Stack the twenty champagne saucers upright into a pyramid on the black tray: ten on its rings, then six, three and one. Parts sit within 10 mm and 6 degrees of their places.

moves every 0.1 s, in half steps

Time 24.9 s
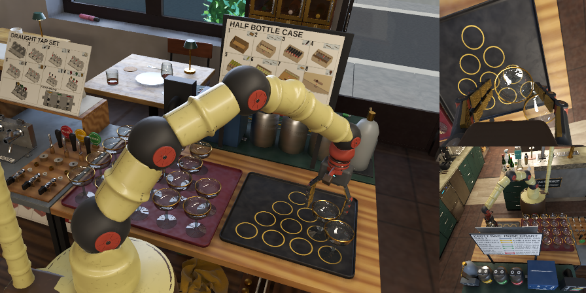C533 R601704485500600500584500446100e518586442

R468450508500510500500
R445462512500512500500
R427472517500514500500
R414478518500516500500
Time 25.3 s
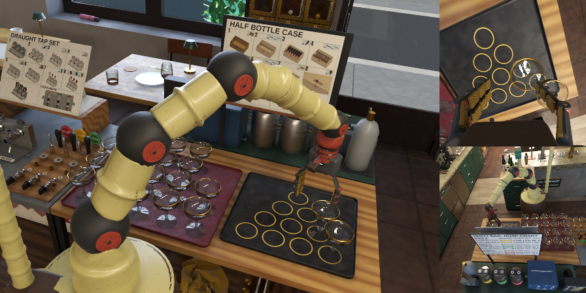C533 R589697488500600500578500438108e510578441

R404484520501516501500
R400488522500516503500
R395492522500518503500
R392494525499518501500
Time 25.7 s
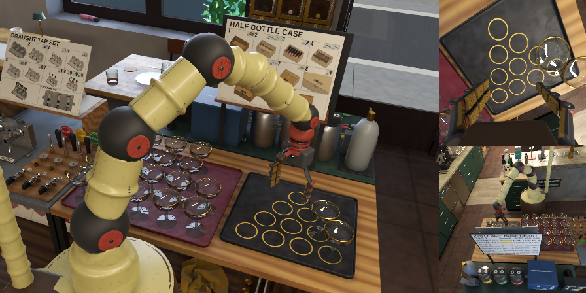C533 R567696492500600500569500428110e497569441

R389496525500518500500
R389498525501518501500
R389500522500518503500
R389500522500516503500
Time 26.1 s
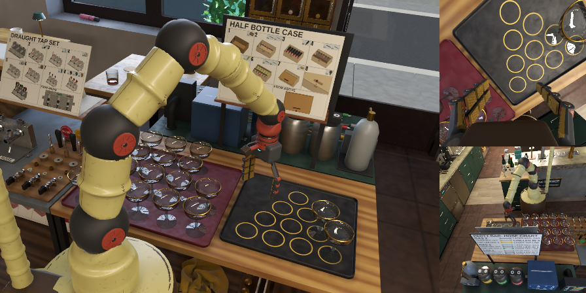C533 R544696497500600499559499419110e484563440

R390502523501516501500
R392502525501518501500
R396504523500518503500
R400506522500516503500e466488510
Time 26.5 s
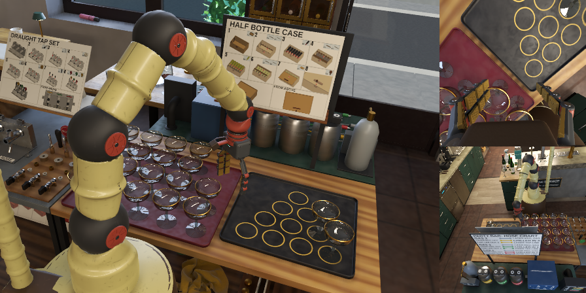C533 R522698502500600499548499412110e473560440

R409506519501514501500
R418508517501512501500
R431512512500512503500
R448508509500510503500
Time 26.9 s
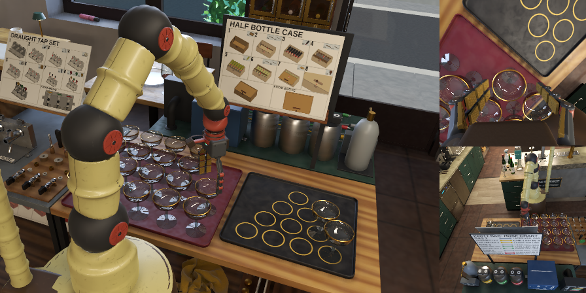C533 R505700506500600499540499408110e467558441

R472502507
hold
hold
R501498499501500501500
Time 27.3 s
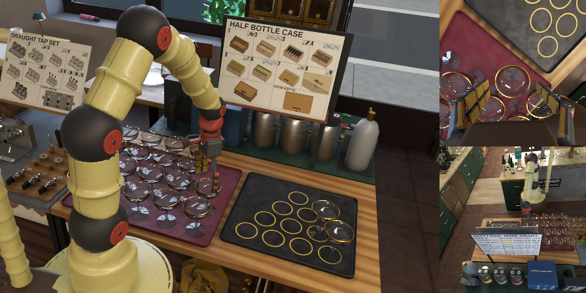C533 R503700506500600499539499408110e466558441

R501500499
R508508500
R514516500500500500490
R511522500
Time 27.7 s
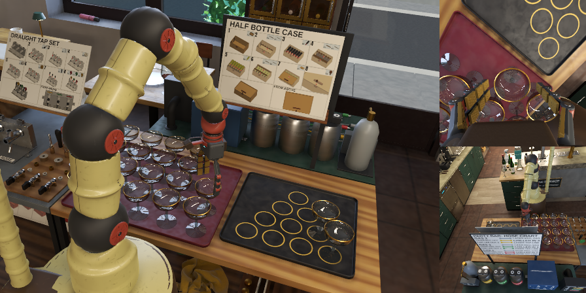C533 R505703507500600499538499408110e467559443

R504524498500500500478
R500516497
R497506497
hold
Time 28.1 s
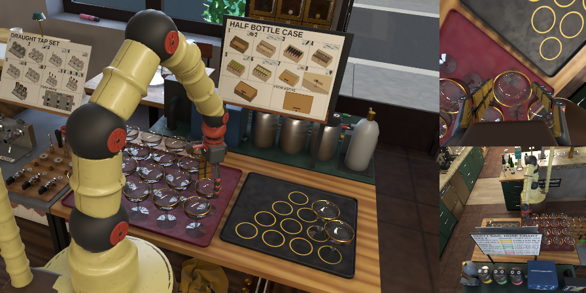C533 R505707507499600499538499408091e469561445

hold
hold
R501496499500500500495
hold
hold
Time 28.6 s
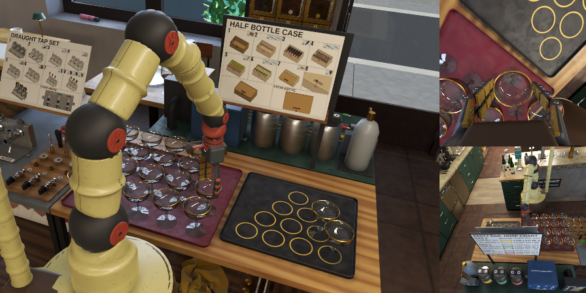C533 R506707507499600499538499408089e469561445

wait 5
R499498499
hold
hold
R499500499
hold
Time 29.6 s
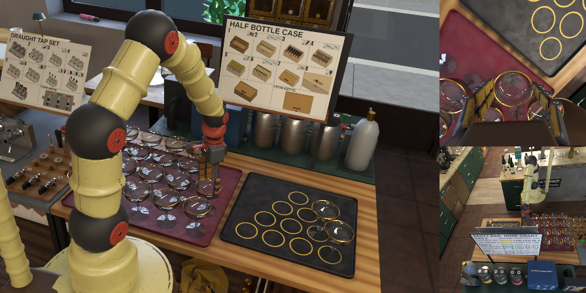C533 R506707507500600499538499408088e469561445

hold
R513480495
R529460492
R552450486
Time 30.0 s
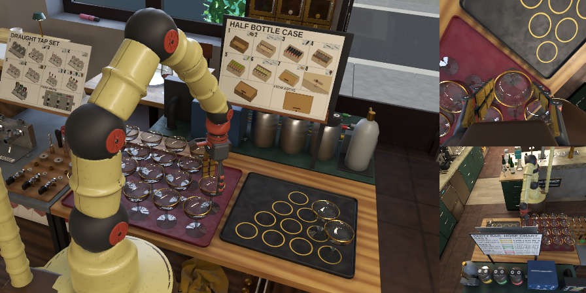C533 R510702506499600499539500408088e469560443

R567454472
R584464463
R591478456
R595490449
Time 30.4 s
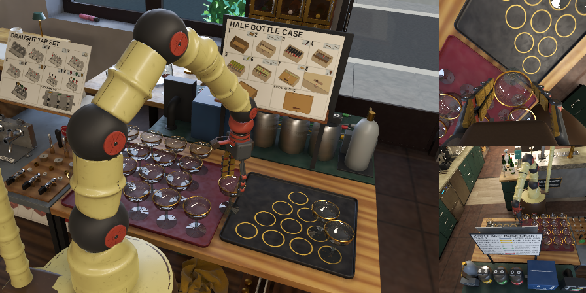C533 R525696500498600500539500408088e474559439

R599496444
R599500442
R599502442
R597506440
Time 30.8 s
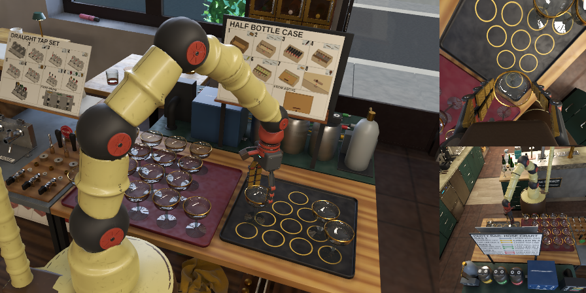C533 R547697488498600500538501408088e484561436

R596508442
R592508443
R587508445
R580510449
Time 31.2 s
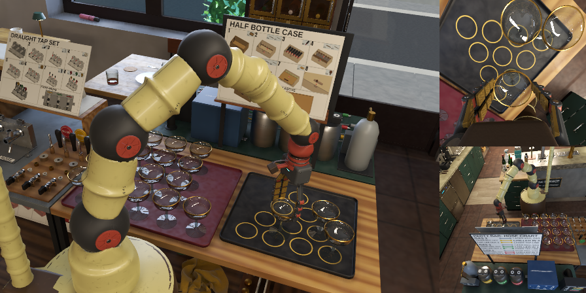C533 R569700475498600500538501408088e496566434

R574512454
R558510464
R542508473
R522502485
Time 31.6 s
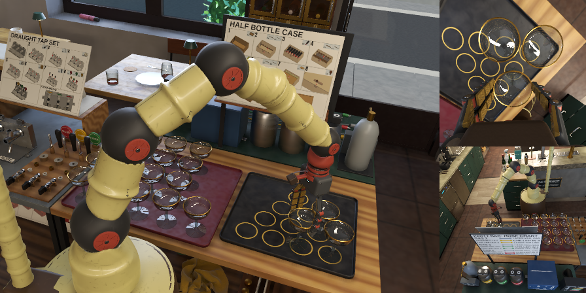C533 R581703469499600500538500408088e504570432

R505498494
hold
hold
hold
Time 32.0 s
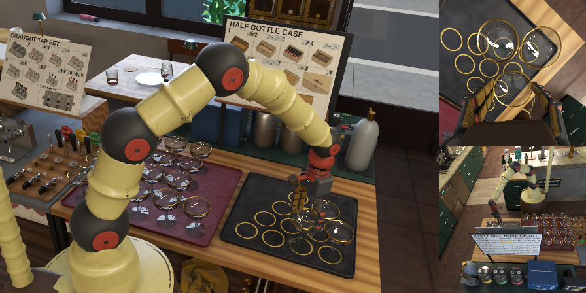C533 R581703468499600500538500408088e505571432

hold
R507504501
R516512504
R516516504
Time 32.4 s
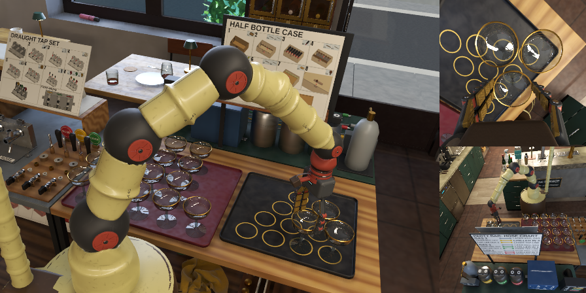C533 R584705469499600499538500408088e507573433

R510510501
R501504499
R497498497
R496498499
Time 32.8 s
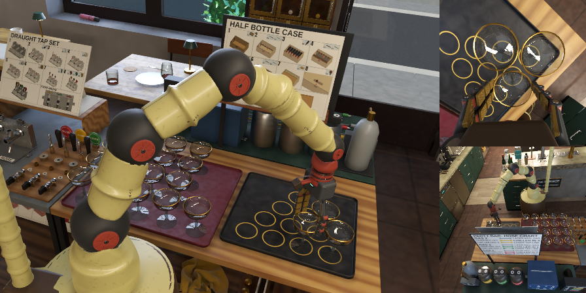C533 R585707469499600500538500408088e508574433

hold
hold
R499498499500500500514
R499498499501500499512
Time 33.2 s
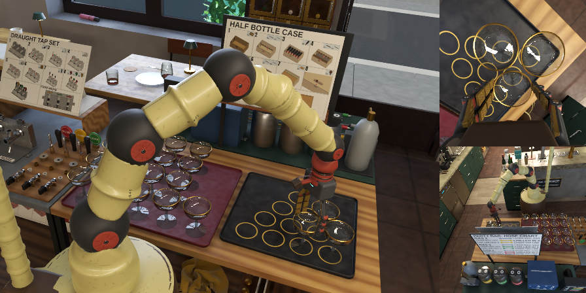C533 R585707469499600499538500408088e509574434

hold
hold
R497498500500500500500
hold
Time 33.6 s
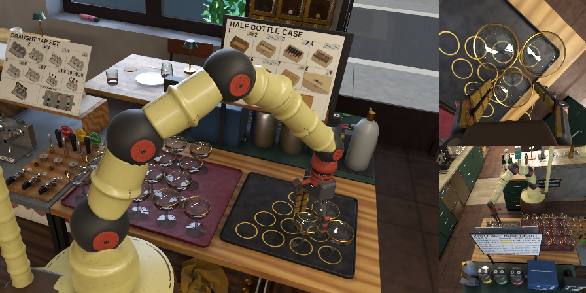C533 R585707470499600500538500408100e509574434

hold
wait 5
R497494497
hold
hold
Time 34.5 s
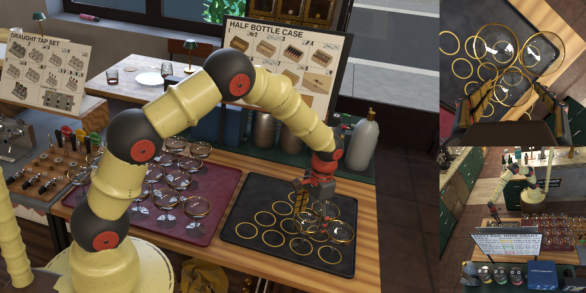C533 R585707469499600500538500408100e508574434

hold
R487482496500492500500
R476466494500482500510
R463456496500474500500
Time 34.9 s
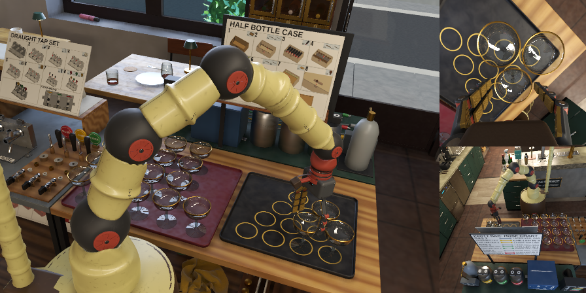C533 R583705469499600500542500409100e506572433

R452456499500468500500
R445462503500464500500
R438468505500464500500
R432478508500462503500
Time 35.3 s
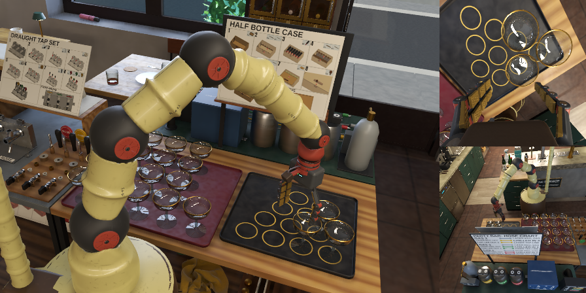C533 R572696469500600500565500424107e496565430

R428484509500462503500
R428492509499462501500
R425494509500462500500
R422496510501460501500
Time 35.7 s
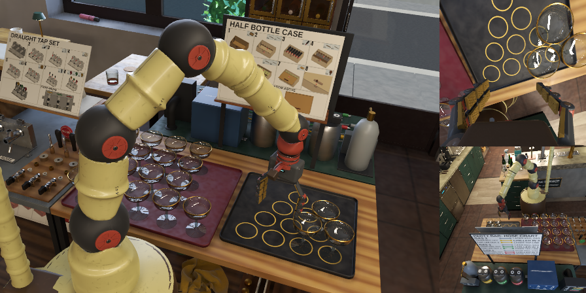C533 R557694472500600500584500446110e486560429

R421498511501460501500
R421500511499462501500
R421502511499462501500
R421502511501462501500
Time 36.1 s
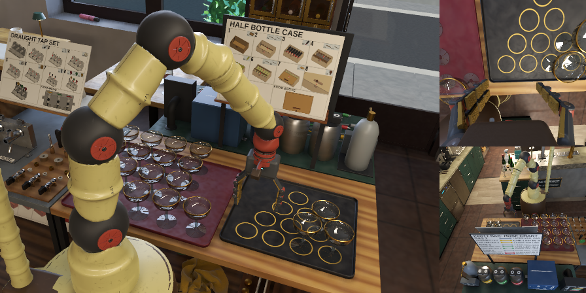C533 R540695474500600499596500473110e477556428

R421502511501462501500
R421502511501460501500
R421504511500460503500
R424504511500462503500
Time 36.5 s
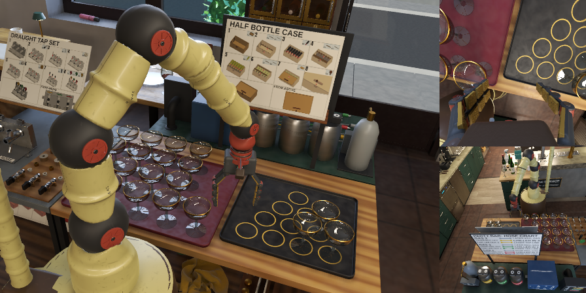C533 R524696476500600499600500502110e468554426

R425506512500462500500
R427506511500462500500
R428506509501462501500
R435506511501464501500
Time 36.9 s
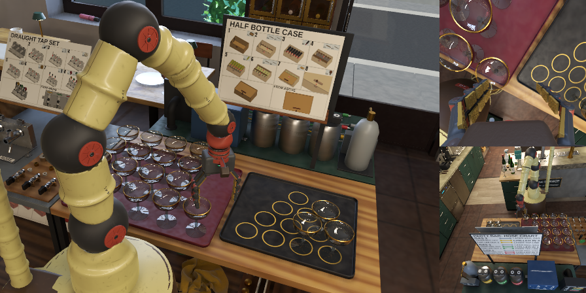C533 R508698479501600499595500530110e461553424

R441506508500468503500
R449508507500472503500
R459506506501478501500
R477504501501488501500
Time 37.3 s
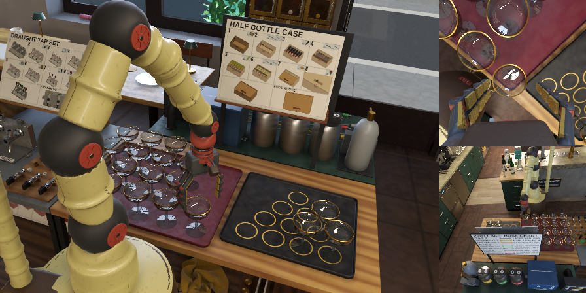C533 R497700481500600499587500549110e458553424

hold
R501496499
hold
hold
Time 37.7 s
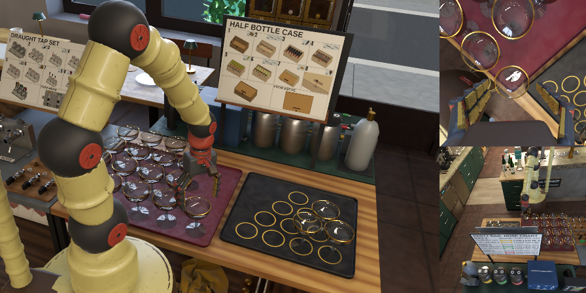C533 R497700481500600500586500551110e458553424

hold
R500498497
hold
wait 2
R499512499
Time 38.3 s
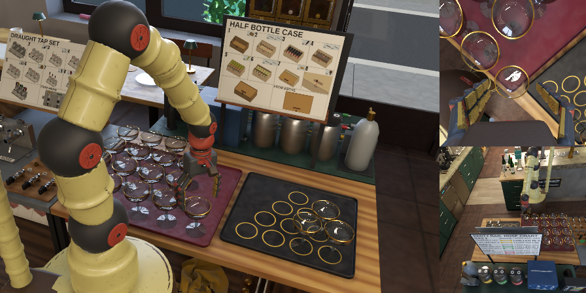C533 R497701481500600500586500550110e458553424

R496526499500498500490
R494528500
R497518500500500500479
R499510499
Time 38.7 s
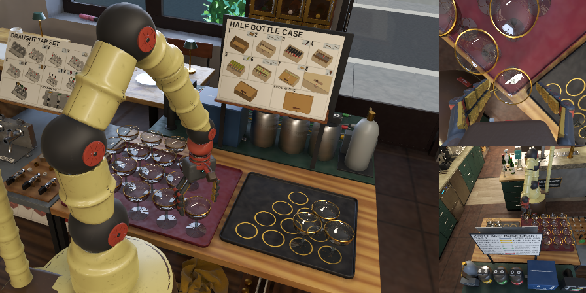C533 R496706481500600499586501551110e460554427

R500504497
hold
hold
hold
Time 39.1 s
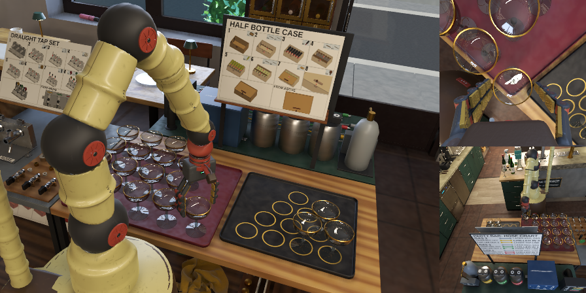C533 R496707481500600499586501551102e460555428

R499498499500500500482
hold
hold
hold
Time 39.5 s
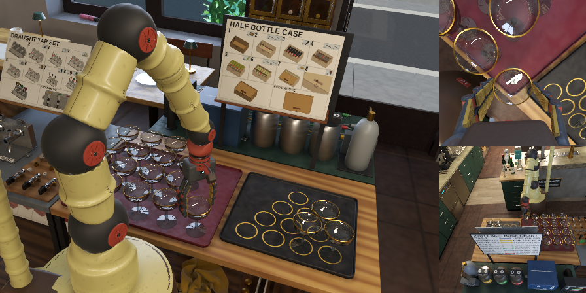C533 R496707481500600499586501551089e460555428

R499498499500500500495
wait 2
R514478500
R531460502
R553450505
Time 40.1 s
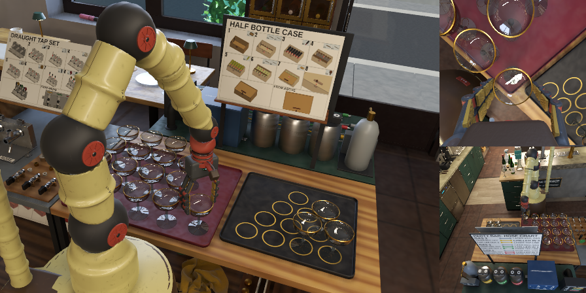C533 R499703482499600499586501551089e460554426

R567454508
R582464511
R592478513
R599488514
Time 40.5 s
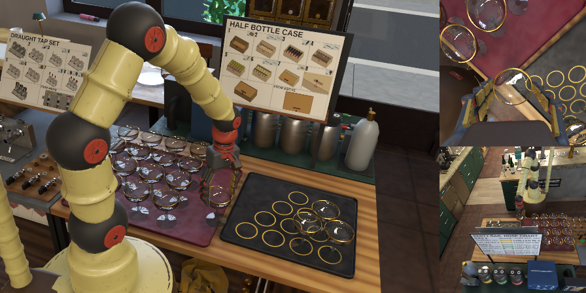C533 R515696484499600499586502551089e466554428

R605494514
R609498515
R609502515
R609506515
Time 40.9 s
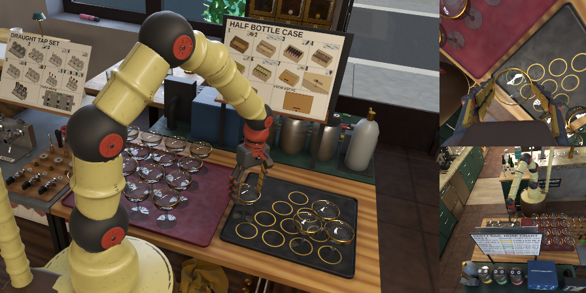C533 R538696488498600499586502551089e480559435

R607506515
R604508515
R599510514
R592510513
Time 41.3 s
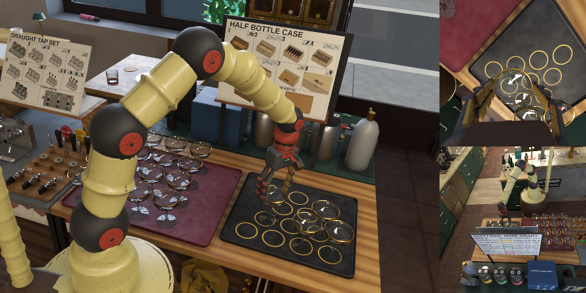C533 R561699492498600499586502551089e494568441

R582510511
R565510509
R548506507
R524502503
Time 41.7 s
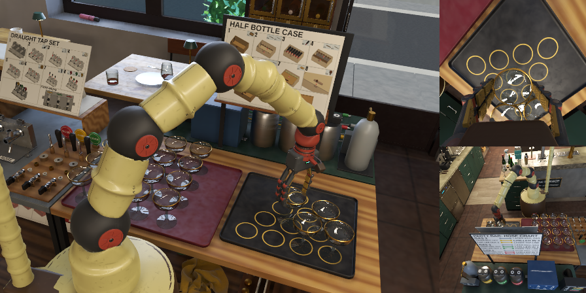C533 R576702494498600499586502551089e504575444

hold
hold
hold
hold
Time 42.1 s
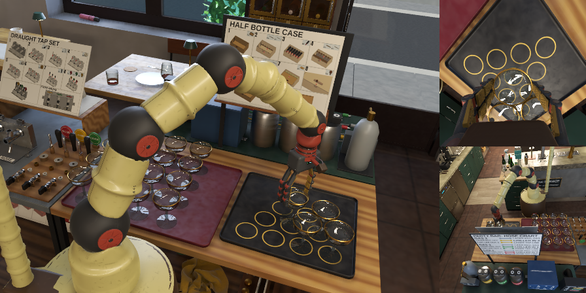C533 R577702494499600499586501551089e504575445

hold
R501506493
R504514487
R504516487
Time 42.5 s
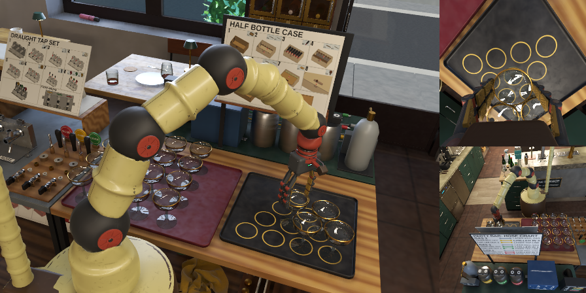C533 R578704493499600499586501551089e505576445

R503512491
R500508494
R497504497
hold
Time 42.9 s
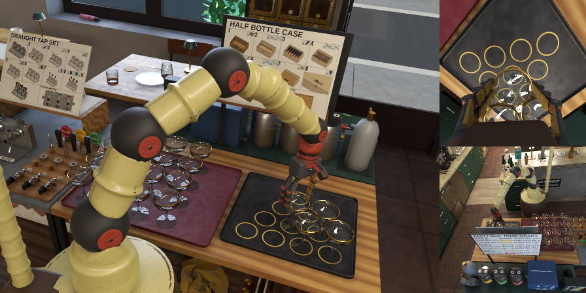C533 R579707492499600499586501551089e507577445

hold
R497498497500500500514
R497498497500500500511
hold
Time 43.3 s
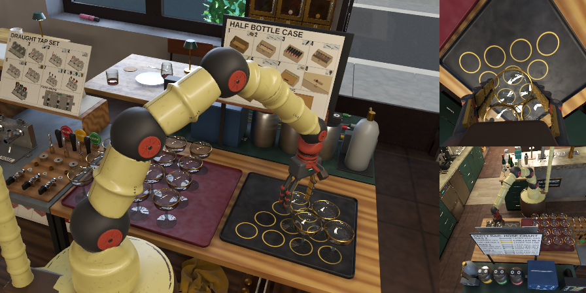C533 R579707492499600499586501551091e506577445

hold
hold
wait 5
R496494499
hold
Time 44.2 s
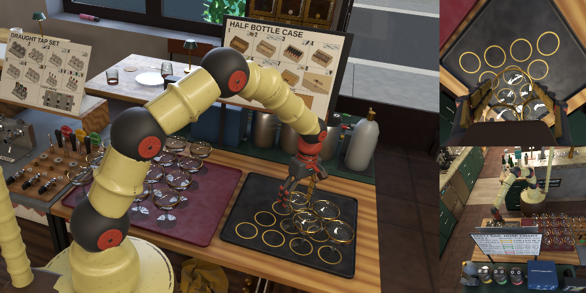C533 R579707492499600499586501551100e506577445

hold
hold
R489476506
R475454512500500500510
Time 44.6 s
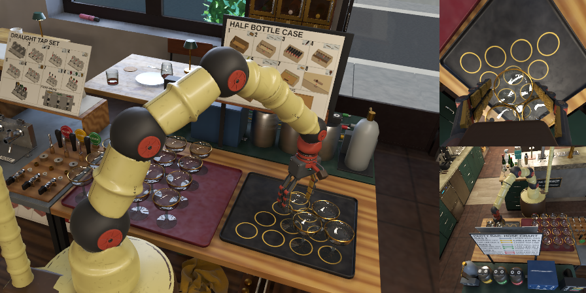C533 R578706493499600499586501551100e506577445

R454446511
R431456506
R411468501
R401476498
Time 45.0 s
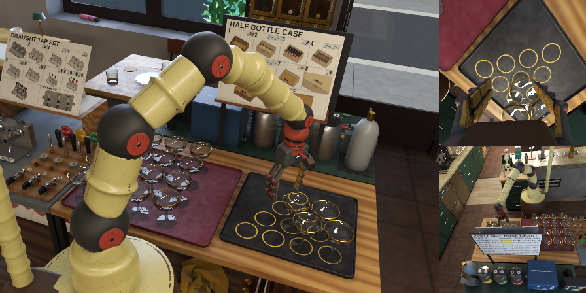C533 R565697495500600499586500551102e495568442

R391484496
R387490495
R385494494
R385496494
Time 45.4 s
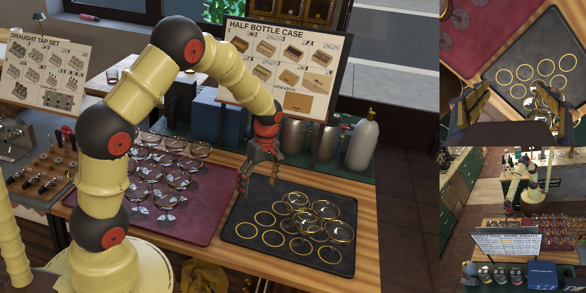C533 R541695494500600499586500551110e481560438

R384498495
R382500494
R382502494
R384502492
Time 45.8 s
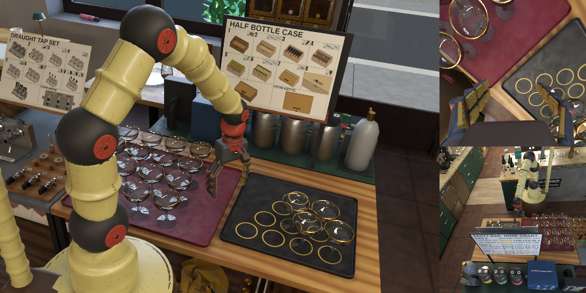C533 R520695492501600499586500551110e467556432

R385502494
R385504494
R387506495
R389508495
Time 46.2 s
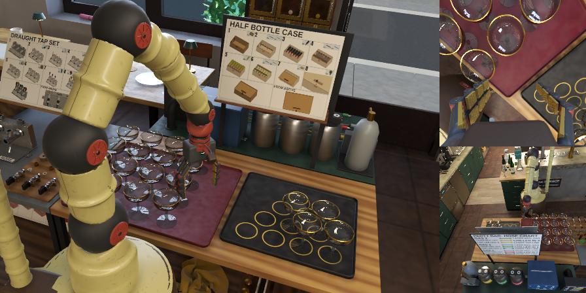C533 R493697491501600499586500551110e457553427

R398510495
R409512494
R428510495
R446508496
